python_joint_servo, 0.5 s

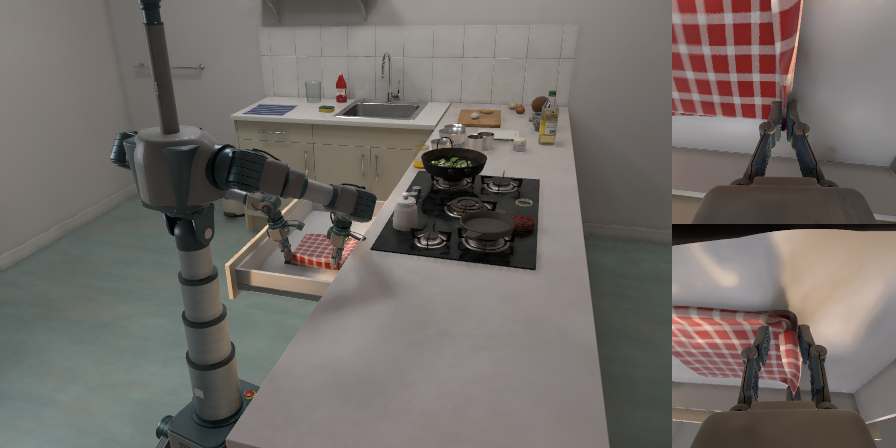R joints 57 42 -89 81 -104 56 -61, 491 -214 802, 5 22 -98, -98 -18 -9, 36. L joints 56 16 -94 84 -127 62 -4, 442 -30 803, 13 -19 -97, -98 -19 -9, 4. Torso joints 478. Base. Camera -1075 -1161 1792, 78 47 -42, 50 -87 -4
right.servo_j([1.001, 0.730, -1.556, 1.421, -1.815, 0.970, -1.060])
right.gripper.move(0.036)
left.servo_j([0.982, 0.272, -1.635, 1.465, -2.217, 1.084, -0.073])
left.gripper.move(0.004)
torso.move(0.478)
base.move(0.000, 0.000, 0.000)

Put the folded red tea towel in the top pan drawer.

right.servo_j([0.912, 0.874, -1.546, 1.667, -2.208, 0.727, -0.811])
right.gripper.move(0.034)
left.servo_j([0.981, 0.272, -1.635, 1.464, -2.216, 1.084, -0.074])
left.gripper.move(0.000)
